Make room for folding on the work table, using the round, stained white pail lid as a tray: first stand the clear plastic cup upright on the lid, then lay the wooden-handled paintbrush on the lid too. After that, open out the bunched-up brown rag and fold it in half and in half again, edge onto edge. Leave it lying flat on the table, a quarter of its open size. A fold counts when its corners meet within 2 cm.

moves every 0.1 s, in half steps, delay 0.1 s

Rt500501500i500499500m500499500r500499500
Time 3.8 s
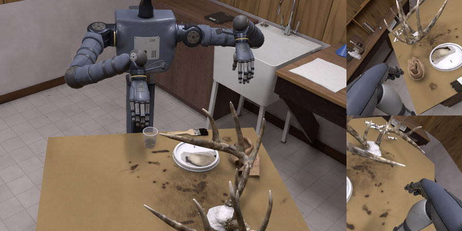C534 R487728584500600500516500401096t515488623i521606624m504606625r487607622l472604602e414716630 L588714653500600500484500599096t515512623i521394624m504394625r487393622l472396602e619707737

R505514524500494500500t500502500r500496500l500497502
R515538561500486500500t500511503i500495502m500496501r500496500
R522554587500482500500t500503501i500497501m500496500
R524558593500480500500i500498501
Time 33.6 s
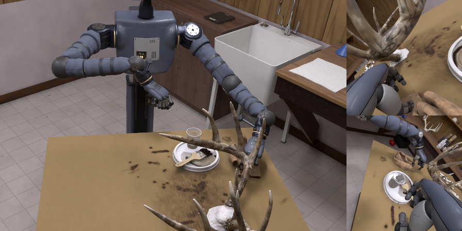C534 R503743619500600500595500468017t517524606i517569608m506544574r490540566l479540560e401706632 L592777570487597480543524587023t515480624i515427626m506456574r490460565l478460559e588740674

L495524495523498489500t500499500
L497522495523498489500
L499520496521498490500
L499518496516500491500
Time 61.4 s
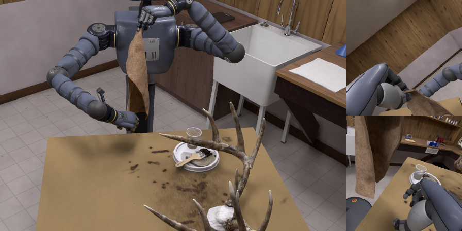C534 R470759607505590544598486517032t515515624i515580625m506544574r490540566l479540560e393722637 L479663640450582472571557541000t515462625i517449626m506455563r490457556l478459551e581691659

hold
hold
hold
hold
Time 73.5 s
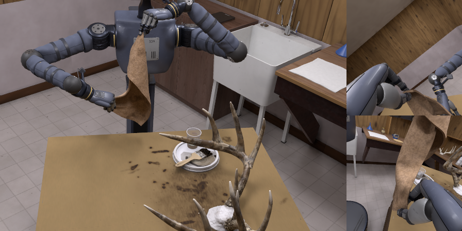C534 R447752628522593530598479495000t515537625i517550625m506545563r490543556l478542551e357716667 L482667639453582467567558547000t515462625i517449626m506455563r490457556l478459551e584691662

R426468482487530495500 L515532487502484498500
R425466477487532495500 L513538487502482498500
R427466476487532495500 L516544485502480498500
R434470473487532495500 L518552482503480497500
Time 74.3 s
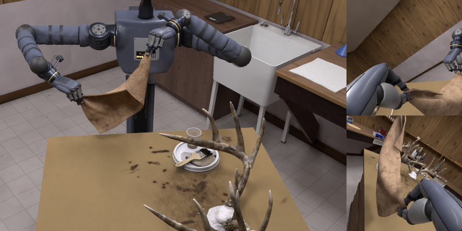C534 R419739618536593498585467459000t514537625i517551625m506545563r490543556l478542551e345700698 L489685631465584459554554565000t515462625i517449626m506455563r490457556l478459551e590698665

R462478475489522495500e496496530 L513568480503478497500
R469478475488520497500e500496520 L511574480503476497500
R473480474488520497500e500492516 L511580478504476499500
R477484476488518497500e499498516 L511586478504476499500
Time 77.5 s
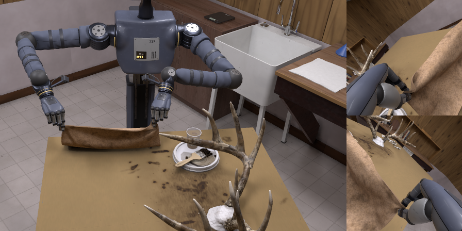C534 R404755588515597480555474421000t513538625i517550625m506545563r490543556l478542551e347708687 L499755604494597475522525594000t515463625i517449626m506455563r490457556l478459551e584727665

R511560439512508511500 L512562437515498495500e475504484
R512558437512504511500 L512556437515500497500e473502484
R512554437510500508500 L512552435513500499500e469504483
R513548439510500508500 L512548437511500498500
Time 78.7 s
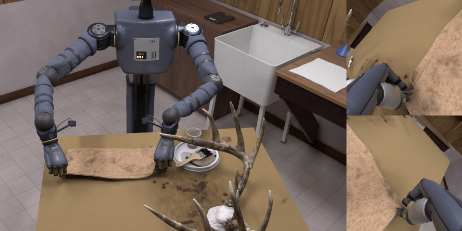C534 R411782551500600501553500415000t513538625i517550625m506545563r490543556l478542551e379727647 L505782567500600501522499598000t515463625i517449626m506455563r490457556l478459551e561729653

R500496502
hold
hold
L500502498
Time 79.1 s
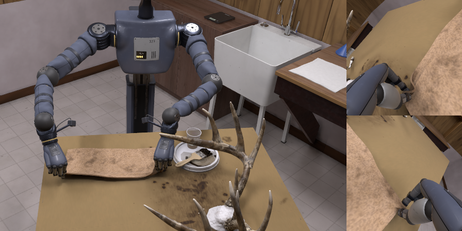C534 R411781550500600500553500415000t513538625i517550625m506545563r490543556l478542551e379727647 L505782566500600500522500598000t515463625i517449626m506455563r490457556l478459551e561729653

R500500500
L500500500
hold
hold
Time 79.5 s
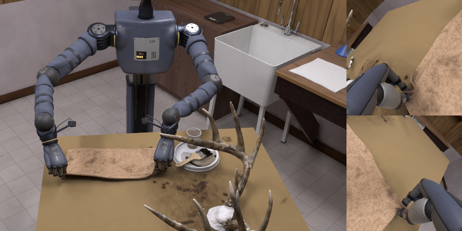C534 R411782550500600500553500415000t513538625i517550625m506545563r490543556l478542551e379727646 L505782566500600500522500598000t515463625i517449626m506455563r490457556l478459551e560729653

R499480524497502497500 L500482518496500501500
R497462551493504496500e432480549 L500466539491500502500e550492515
R494456566491506496500 L501462549489500502500
R497462569491504494500 L501468551489500502500
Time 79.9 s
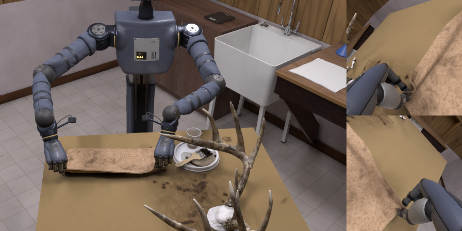C534 R411778555501600497551497414000t513538625i517550625m506545563r490543556l478542551e372725652 L505779569499600497522503598000t515463625i517449626m506455563r490457556l478459551e566728655

R497474569490502492500 L499480551489500504500
R495486569490500492500 L499488551487500503500
R495494571488500491500 L499494551487500503500
R495498569488500491500 L499500551485500503500
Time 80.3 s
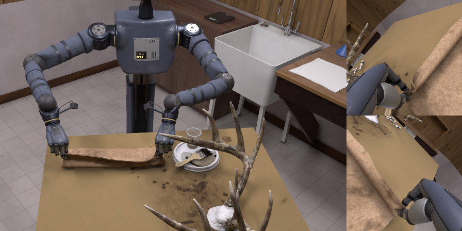C534 R410772569506599489549487414000t513538625i517550625m506545563r490543556l478542551e359721666 L505773580497599487521513597000t515463625i517449626m506455563r490457556l478459551e576730660

R496506565487500493500 L500506547485500503500e529518527
R497518559489500494500 L501514543487500503500
R497528553490500492500 L500522539489500504500
R496532546490500492500 L501528535489500502500
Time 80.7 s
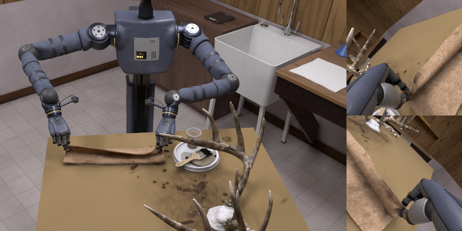C534 R409773583511597479548476415000t513538625i517551625m506545563r490543556l478542551e351716680 L505774590495597476521524595000t515462625i517449626m506455563r490457556l478459551e583734666

R496534544489500494500 L499528534487500501500
R499530543491500494500 L499526533487500501500
R500518529495498497500 L500516520
hold
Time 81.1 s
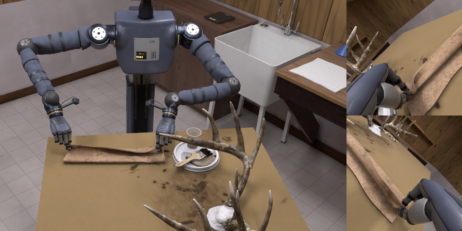C534 R409780593516594471546467418000t513538625i517551625m506545563r490543556l478542551e347713687 L505780598493594467520533592000t515463625i517449626m506455563r490457556l478459551e586741673

hold
hold
hold
R502500500493502496500 L504502511489500504500
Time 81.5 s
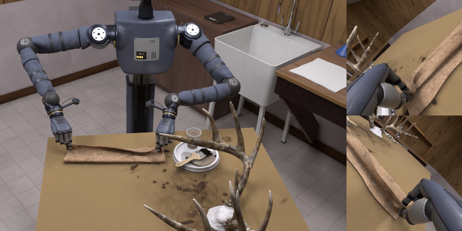C534 R409781594517594470547466418000t513538625i517551625m506545563r490543556l478542551e347713688 L505781598493594467520534592000t515463625i517449626m506455563r490457556l478459551e586742674

R504500501487500493500 L504504521478500505500
R505500503491498494500t503513496i502490496m500499502r500499502l500499501 L502502517483500504500t502487495i502512495m500501502r500501502l500500501
Rt502498499i499505500m500500506r500499504l501498505 Lt501501498i500496499m500500506r500502506l501502505
R500500500t502488500i498516500m500499510r500496507l500499506 Lt501511500i499485500m500501510r500503507
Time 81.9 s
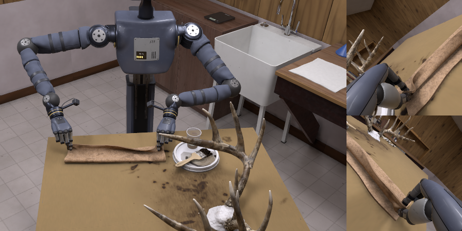C534 R410781594520592465545460420000t513538625i517551626m506545563r490543556l478542551e347714689 L505781601491590457519544588000t515462625i517448626m506455563r490458556l478459551e588746678

Rt502486500i498518500m500499509r500498508l501498507 Lt500513500i498483500m500501509r500501507l501502507
Rt501488500i498515500m500499504r500499505 Lt500512501i498485500
Rt500495500i499506500m500500502r500501503 Lt500505500i499494500r500499503l500500503
Rt500499500l500500501 Lt500501500i500499500r500500502
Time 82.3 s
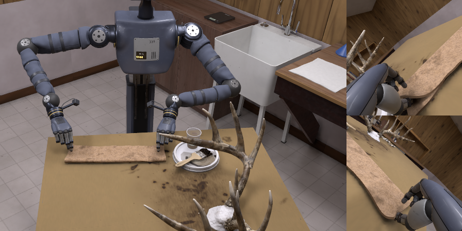C534 R410781594520591465545460420013t515527625i515566626m506543573r490540564l479539558e347714689 L505781600491590457519544588012t515472624i515434625m506457573r490460564l479461558e588746679

Rt500501500i500499500r500500501
hold
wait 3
L502498502
R500498502
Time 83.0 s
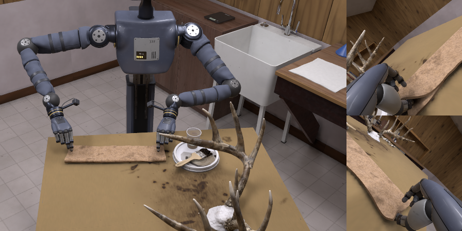C534 R410781594520591465545460421016t515525624i515569626m506543574r490540566l479539560e347714689 L505781601491590457519544588016t515475624i515431625m506457574r490460566l479461559e588746678

L500500502
hold
hold
R493476503t500496500i500503500 L503470505e510480494
R487454503t500491500i500508500 L506444510e517466489
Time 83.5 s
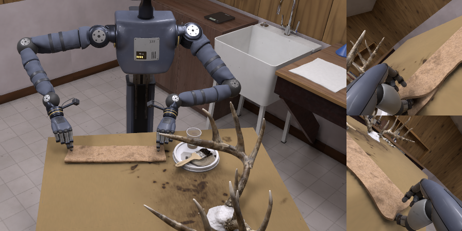C534 R409780594520591465545460421016t515525624i515569626m506543574r490540566l479539560e347713689 L505781601491590457519544588016t515475624i515431625m506457574r490460566l479461559e588746679

R489460502502498502500t500492500 L508446510502502498500
R498480502503492503500 L508464510
R498490498503490503500 L508470508502502498500
R497492495503492503500 L507472508502504500500
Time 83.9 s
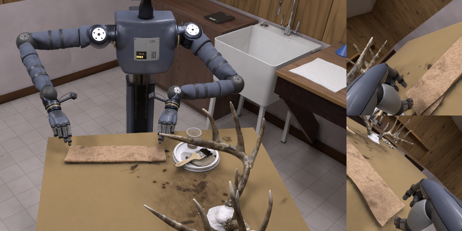C534 R408773594519592466547461421027t515518624i515576626m506544574r490540566l479539560e346708691 L506771603491590458520543588016t515475624i515431625m506457574r490460566l479461559e591740677

R499492496503490503500 L508470508502504500500
R503488495505482505500 L517456518507508497500
R506486489506474510500 L525440526511514496500
R509486486510470510500e508516471 L530428531513516497500
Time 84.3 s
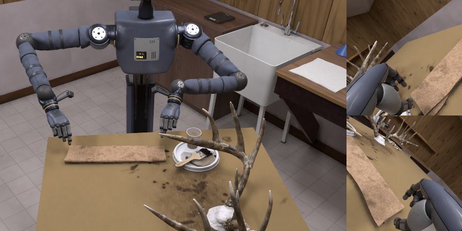C534 R407771593520594471556465425028t515517624i515577626m506544574r490540566l479539560e346709690 L509763606490592461524540588016t515475624i515431625m506457574r490460566l479461559e595735678

R512488482510468510500e515522460 L532424534515516495500
R511492480510466510500e518524455 L533422536515518495500
R510496484510466510500e521526453 L533424536515518495500
R509496486510468512500 L521446525511512496500
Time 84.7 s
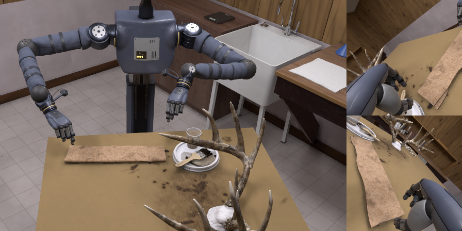C534 R409769590518597483575475438028t515517624i515577626m506544574r490540566l479539560e349713682 L516747613489595472536530588016t515475624i515431625m506457574r490460566l479461559e603719682

R507500487510468512500 L508476510
R507504487510468512500
R506508491508466512500
R503514495506466511500
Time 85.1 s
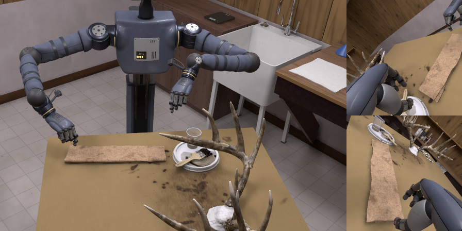C534 R411769588512599493590486458028t515517624i515577626m506544574r490540566l479539560e355718672 L518740617489597477541526587016t515475624i515431625m506457574r490460566l479461559e606714684

R502516498503468513500
R502518500503468513500
R502520500503468513500
R502514498502476509500
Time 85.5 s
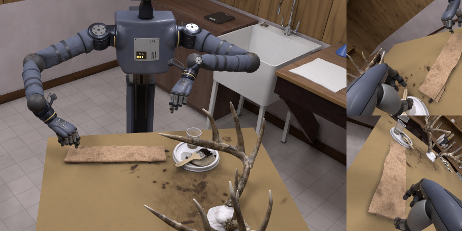C534 R411772587505600498598495479028t515517624i515577626m506544574r490540566l479539560e361721663 L518740617489597477541526587016t515475624i515431625m506457574r490460566l479461559e606714684

hold
hold
hold
R500500508498514500500t500506500i500495500
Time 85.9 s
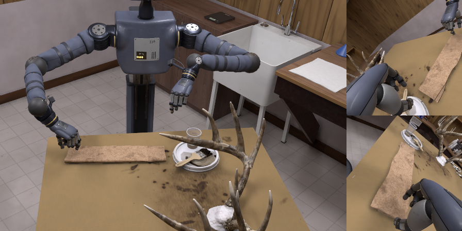C534 R411774587500600500600500492028t515517624i515577626m506544574r490540566l479539560e363722660 L519740617489597477541526587016t515475624i515431625m506457574r490460566l479461559e606714684

R501502513498530500500
R499502514498536498500t500502500i500497500
R499502514498534498500t501505499i501495499m500500499
R499502514498534498500t500499500i500499500m499500500
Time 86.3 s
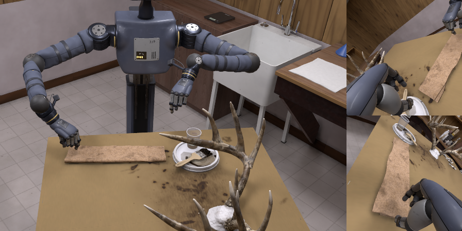C534 R411775589500600499598499478022t515522624i515573626m506544574r490540566l479539560e359721666 L518740617489597477541525587016t515475624i515431625m506457574r490460566l479461559e606714684

R501504515498536500500t500506499i500493499m500500499r500500499l500500499
R501502515498536498500t501510498i501489498m500500497r500500497l501500497
R500502516498534498500t501514497i501486497
R499502516498534498500t500496501i500505501m500500502r500500501l500500501
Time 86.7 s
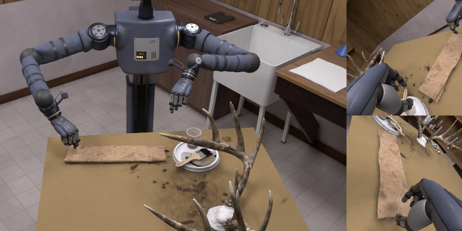C534 R412775592501600498588498453017t515525624i515569625m506543573r490540565l478539559e354718673 L518740617489597477541526587016t515475624i515431625m506457574r490460566l479461559e606714684

R499502514498534498500i499510502m500500502l500500502
R501504513500534498500i499510502m500500502
R501502515500534500500m500500501r500500501
R501502515498536500500
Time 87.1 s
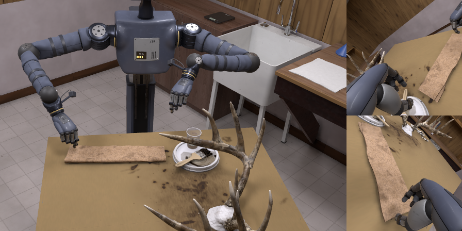C534 R411776595502600497571496429018t515524624i516570625m506543573r490540566l479539559e351715679 L518740617489597477541526587016t515475624i515431625m506457574r490460566l479461559e606714684

R501502515498536498500
R500504516498534498500
R499504516498534498500
R501506515498536498500
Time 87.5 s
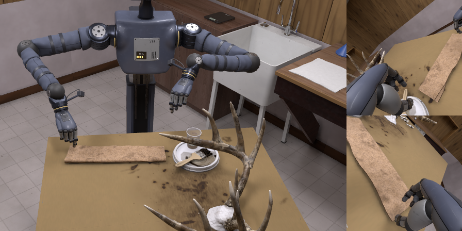C534 R411776598502600495553495415019t515523624i515571626m506543574r490540566l479539559e349713683 L518740617489597477541526587016t515475624i515431625m506457574r490460566l479461559e606714684

R501510513498534498500
R501518506500524500500
R499526504500512500500
R500530502
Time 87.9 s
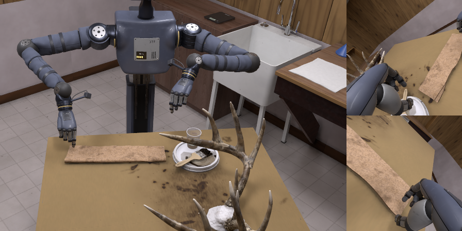C534 R412778601502600493530493405019t515523624i515571626m506543574r490540566l479539559e349714684 L518740617489597477541526587016t515475624i515431625m506457574r490460566l479461559e606714684

R502528500
R502516500
hold
hold
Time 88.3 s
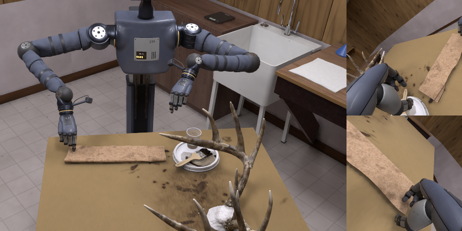C534 R412784601502600493527493404019t515523624i515570625m506543574r490540566l479539559e349715683 L518740617489597477541526587016t515475624i515431625m506457574r490460566l479461559e606714684

R500502498t500506500i500495500
R501502494
R502502492t500506500i500495500e504500491
R501502494t500505500i500494500e504498491
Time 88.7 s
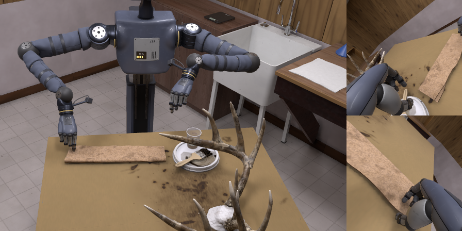C534 R412784600502600493527493404014t515527624i515568626m506543574r490540566l479539559e349716682 L518740617489597477541526587016t515475624i515431625m506457574r490460566l479461559e606714684

R501502494t500504500i500495500
R501502494t500504500i501495500
R502504492t500504500i501494500
R502504492t500505500i501494500 L500500500
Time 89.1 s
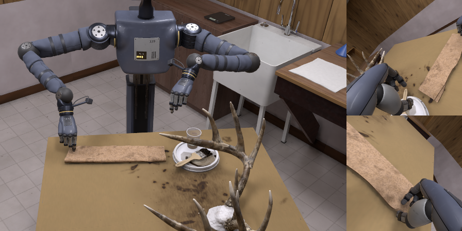C534 R412784599502600493527493404005t515532625i516562626m506543574r490540566l479539559e350716681 L519740617489597477541526587016t515475624i515431625m506457574r490460566l479461559e606714684

Ri500495500
Rt499505500i500494500
Rt500506500i501494500
Ri501493499
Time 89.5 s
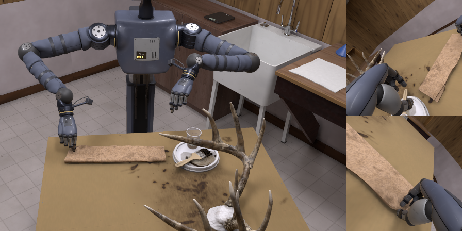C534 R412784598502600493527493404000t515536625i516557627m506543574r490540566l479539559e350716681 L519740617489597477541526587016t515475624i515431625m506457574r490460566l479461559e606714684

Rt500507499i501491498
Rt500509499i501495499
R500502500t500508498i501492498
R499488494t501515495i503485495m500500498r500500498l500500499
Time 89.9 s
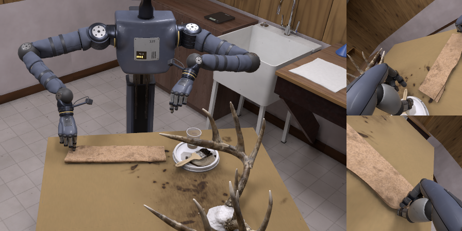C534 R412784598502600493527493404000t515538626i516555627m506543574r490540566l479539559e350716681 L519740617489597477541526587016t515475624i515431625m506457574r490460566l479461559e606714684

R499474485t502521492i504479492m500500497r500500497l501500497
R499468475t502522491i504478491m500500497
R501470469m500500497r500500497
R502480480m500500497r500500497l501500497
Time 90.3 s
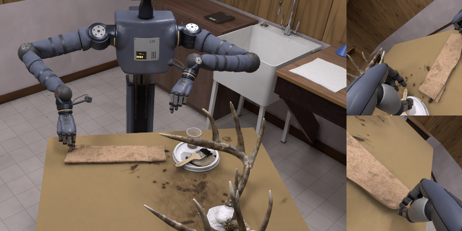C534 R412779594502600493527493404000t515539626i516554626m506543571r490540563l479539557e351716679 L519740617489597477541526587016t515475624i515431625m506457574r490460566l479461559e606714684

Rm500500497
Rm500500497r500500497
Rm500500497r500501497l500500498
R498500500498502500500m500500497
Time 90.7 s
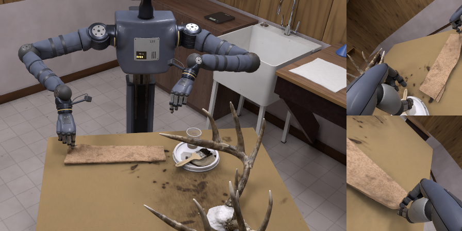C534 R413777593502600493527493404000t515538625i516554626m506544568r490540560l480539554e351716678 L519740617489597477541526587016t515475624i515431625m506457574r490460566l479461559e606714684

R498502500487500495500m500500497r500501498l500501498
R497502503475498492500m500500497r499501498
R496502507471498492500m500501498l500501499
R499500506469496491500r499501499l500501499
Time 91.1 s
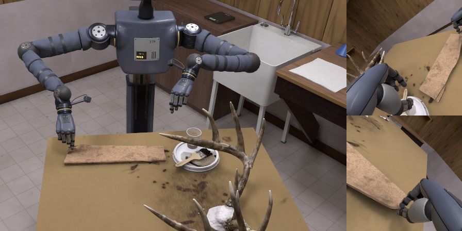C534 R412777592505599484527483405000t515539625i516554626m506544564r490541557l479540552e350715681 L519740617489597477541526587016t515475624i515431625m506457574r490460566l479461559e606714684

R499502506470496489500m500501499r500501499
R499504506472498490500r500502499l500501499
R497504503471498492500
R499504504469496491500l500501500
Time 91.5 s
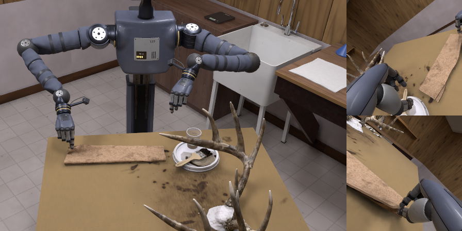C534 R412777593513591460527458413000t515539625i516554626m506545563r490543556l478541551e348714687 L519740617489597477541526587016t515475624i515431625m506457574r490460566l479461559e606714684

R499504504470496489500
R499502504470496489500
R498502502470498489500
R500502502472498490500
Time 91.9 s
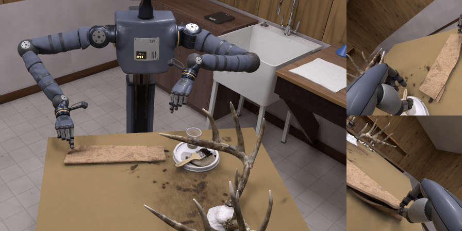C534 R412778593520579441525438426000t515540625i516555626m506545563r490543556l478542551e347716689 L519740617489597477541526587016t515475624i515431625m506457574r490460566l479461559e606714684

R504502501481498494500t501514495i503484494m500500503r500499502l500499501
R503500497492498498500t501502498i501497498m500499506r500499503l501499503
Rt500494499i500505499m500499510r500498508l501497506
Rt500493500i499506499m500499508r500499505l501498507
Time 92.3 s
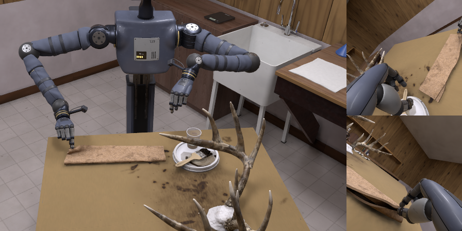C534 R412778592524571433524429433000t516539625i517555626m506544567r490542558l478541553e348719690 L519740617489597477541526587016t515475624i515431625m506457574r490460566l479461559e606714684

Rt500493500i499507499m500500502
Rt500497500i499504500m500500502r500500502
Ri500501500r500500502l500500501
Rr500500502l500500501
Rt500505500i500497500r500499502
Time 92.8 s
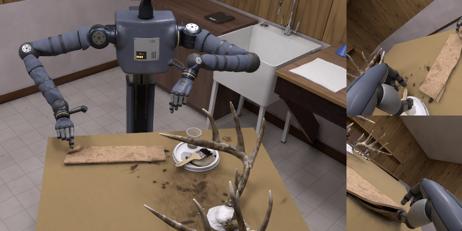C534 R412778592524571433524429433005t515532624i516561625m506544573r490541564l479539559e348720690 L519740617489597477541526587016t515475624i515431625m506457574r490460566l479461559e606714684

R500502500i500496500
R500504498i500496500
Rt499504500i500496500
R500502500t499504500i500496500
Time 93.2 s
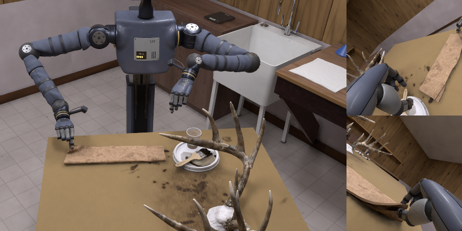C534 R412778592524571433524429433000t516537624i516557625m506543574r490540566l478539560e348720690 L519740617489597477541526587016t515475624i515431625m506457574r490460566l479461559e606714684

Rt500504500i501496500
Rt500505500i501495500
Rt500506500i501494500
Rt500507499i501493498
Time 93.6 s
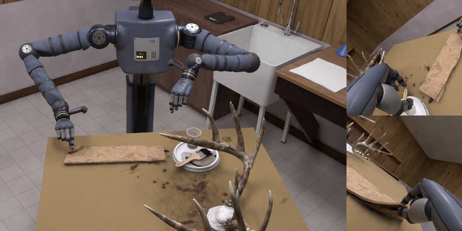C534 R412778592524571433524429433000t515539625i516556627m506543574r490540566l478539560e348720690 L519740617489597477541526587016t515475624i515431625m506457574r490460566l479461559e606714684

Ri500494499
Rt501511496i502489496r500500499l500500499
Rt502518494i503483494m500500497r500500497l501500497
Rt502521491i504477491
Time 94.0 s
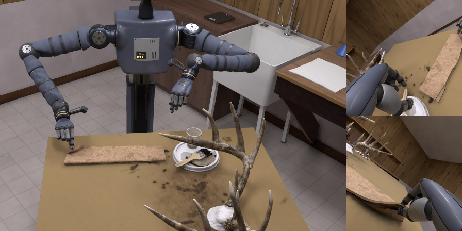C534 R412778592524571433524429433000t515540626i516555626m506543574r490540565l478539559e348720690 L519740617489597477541526587016t515475624i515431625m506457574r490460566l479461559e606714684

Rm500500497r500500497
R499494504502500500500m500500497r500500497l501501497
R498484508506500501500m500500497
R495478511505500503500m500500497r500500497
